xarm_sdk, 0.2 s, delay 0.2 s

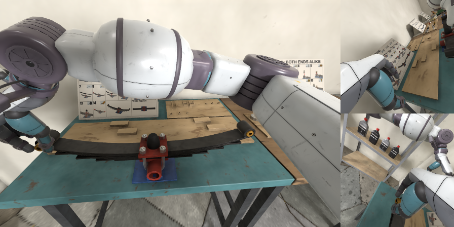R 533 311 151, 10 4 -99, 8 100 5, 11, tips 21 36 154, 23 80 155, 9 55 93. L 711 493 185, 17 -20 -97, -63 73 -26, 57, tips 21 -19 153, 30 -97 155, 6 -96 155. Base. Head -4 31. Camera 271 -6 392, 85 -6 -52, -7 -100 0
right.set_servo_cartesian([532.6, 310.8, 151.4, 177.3, 5.8, 175.2])
right.set_gripper_position(81)
right.move_thumb(21.0, 35.6, 153.6)
right.move_index(23.3, 80.1, 154.9)
right.move_middle(8.5, 54.5, 92.6)
left.set_servo_cartesian([711.3, 493.1, 185.5, -164.8, 0.0, -139.3])
left.set_gripper_position(407)
left.move_thumb(21.3, -19.0, 152.9)
left.move_index(29.9, -96.7, 154.8)
left.move_middle(5.8, -96.1, 154.7)
base.move(0.0, 0.0, 0.0)
head.move(-4.0, 31.0)

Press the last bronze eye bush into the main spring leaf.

right.set_servo_cartesian([535.9, 311.1, 151.4, 177.3, 5.8, 175.2])
right.set_gripper_position(82)
right.move_thumb(21.2, 35.4, 153.6)
right.move_index(23.3, 80.4, 154.9)
right.move_middle(8.5, 54.4, 92.2)
left.set_servo_cartesian([711.4, 493.4, 185.2, -164.8, 0.0, -139.3])
left.set_gripper_position(405)
left.move_thumb(21.3, -19.3, 152.8)
left.move_index(29.8, -96.6, 154.8)
left.move_middle(5.8, -96.0, 154.7)
base.move(0.0, 0.1, 0.0)
